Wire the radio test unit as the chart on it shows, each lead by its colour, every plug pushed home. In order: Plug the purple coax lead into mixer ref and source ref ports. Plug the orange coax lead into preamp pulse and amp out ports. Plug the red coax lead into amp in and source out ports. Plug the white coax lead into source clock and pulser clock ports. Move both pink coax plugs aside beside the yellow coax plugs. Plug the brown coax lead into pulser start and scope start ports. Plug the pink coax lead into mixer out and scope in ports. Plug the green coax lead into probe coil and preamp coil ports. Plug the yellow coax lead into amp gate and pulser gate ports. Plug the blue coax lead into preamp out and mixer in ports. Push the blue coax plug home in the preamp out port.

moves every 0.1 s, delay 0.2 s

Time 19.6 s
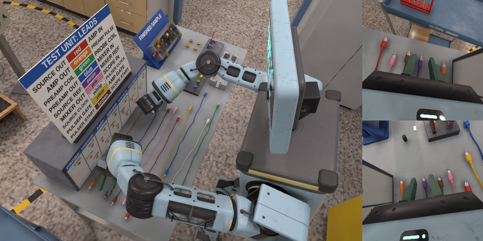C556 R502747446528569566592500461032e548670436 L451747325472569433408500539032e494671301

R500512500 L500512500
R500506500500500500500 L500506500
L500502500
hold
R500500500500500500468 L500501500500500500468
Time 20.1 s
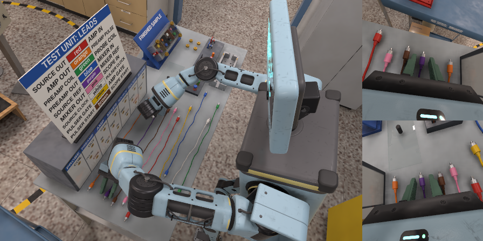C556 R502756446528569566592500461032e547676434 L451756325472569433408500539032e494676303

L500500500
hold
hold
hold
hold
